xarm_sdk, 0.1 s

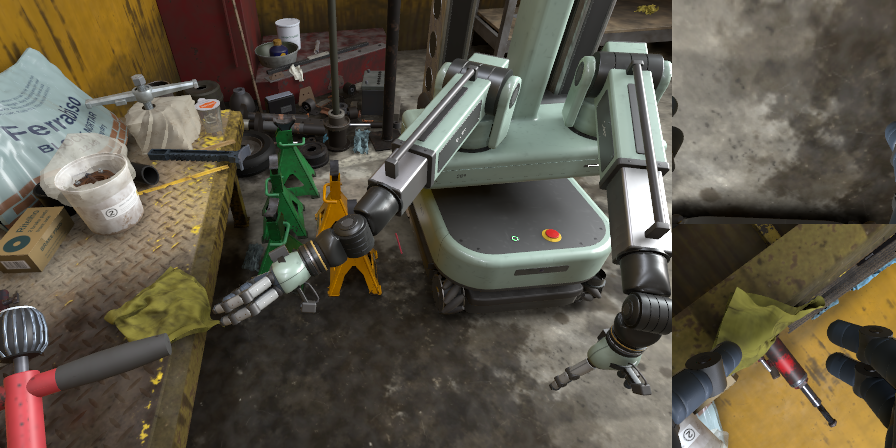R 496 -719 468, 31 -91 -27, 81 11 57, 54, tips 0 -36 146, 12 35 147, -12 35 147. L 566 -18 196, 0 0 -100, 0 -100 0, 126, tips 0 75 145, 12 -74 147, -12 -74 147. Camera 916 -546 1024, -73 3 -68, 8 100 -4
right.set_servo_cartesian([495.9, -719.2, 467.7, 114.9, 50.9, 38.8])
right.set_gripper_position(364)
right.move_thumb(0.0, -36.0, 145.5)
right.move_index(11.5, 35.1, 147.0)
right.move_middle(-11.5, 35.1, 146.8)
left.set_servo_cartesian([566.3, -18.1, 195.7, -179.9, 0.0, 0.0])
left.set_gripper_position(850)
left.move_thumb(0.0, 75.2, 145.4)
left.move_index(11.5, -74.1, 146.5)
left.move_middle(-11.5, -74.1, 146.5)

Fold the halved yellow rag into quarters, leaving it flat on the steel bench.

right.set_servo_cartesian([490.6, -717.4, 486.9, 115.6, 22.3, 31.5])
right.set_gripper_position(363)
right.move_thumb(0.0, -35.7, 145.5)
right.move_index(11.5, 35.2, 146.9)
right.move_middle(-11.5, 35.4, 147.1)
